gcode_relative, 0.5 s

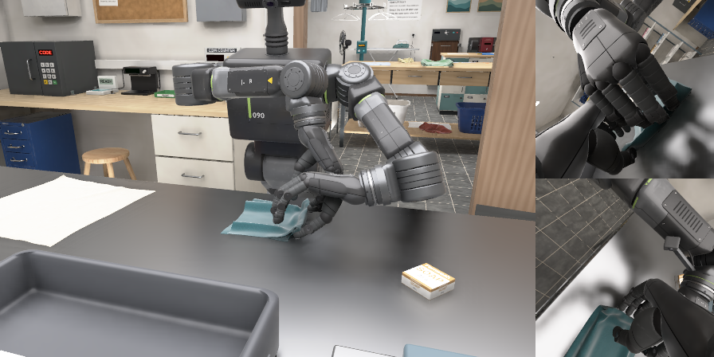R 526 190 37, 25 -41 -88, 10 91 -40, 27, tips 15 26 124, 21 68 126, 4 67 125, -13 68 121, -27 70 109. L 620 186 29, 26 -58 -77, 11 81 -57, 26, tips 15 -26 124, 21 -67 125, 4 -67 125, -13 -68 122, -28 -69 109. Camera 1257 343 340, -90 -28 -33, -29 96 -1

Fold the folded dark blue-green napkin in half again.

T1 G91 G1 X-6.0 Y11.1 Z26.2 A7.2 B0.6 C0.1 S27.1
T2 G91 G1 X-5.8 Y22.5 Z29.2 A4.6 B0.5 C0.0 S25.9
